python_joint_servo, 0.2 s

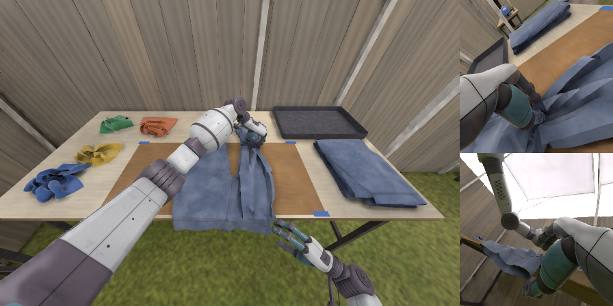R joints -8 21 9 114 139 -60 -113, 398 -183 775, 54 77 -34, 20 28 94, 90, tips 21 3 153, 30 113 155, 6 113 155. L joints 84 3 -46 57 69 -79 -55, 838 -138 826, 0 1 -100, 0 100 1, 5, tips 23 -40 153, 32 -65 155, 6 -65 154. Torso joints 435. Base. Head 0 45. Camera 217 0 1392, 71 0 -71, 0 -100 0
right.servo_j([-0.137, 0.368, 0.156, 1.984, 2.426, -1.048, -1.971])
right.gripper.move(0.090)
right.move_thumb(0.021, 0.003, 0.153)
right.move_index(0.030, 0.113, 0.155)
right.move_middle(0.006, 0.113, 0.155)
left.servo_j([1.472, 0.055, -0.795, 1.000, 1.197, -1.371, -0.955])
left.gripper.move(0.005)
left.move_thumb(0.023, -0.040, 0.153)
left.move_index(0.032, -0.065, 0.155)
left.move_middle(0.006, -0.065, 0.154)
torso.move(0.435)
base.move(0.000, 0.000, 0.000)
head.move(-0.001, 0.785)

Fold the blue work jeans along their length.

right.servo_j([-0.102, 0.353, 0.105, 1.977, 2.396, -1.012, -1.977])
right.move_index(0.030, 0.112, 0.155)
left.servo_j([1.470, 0.054, -0.795, 0.993, 1.198, -1.368, -0.960])
left.gripper.move(0.000)
left.move_thumb(0.024, -0.068, 0.143)
left.move_index(0.029, -0.048, 0.147)
left.move_middle(0.006, -0.056, 0.150)
head.move(-0.001, 0.784)
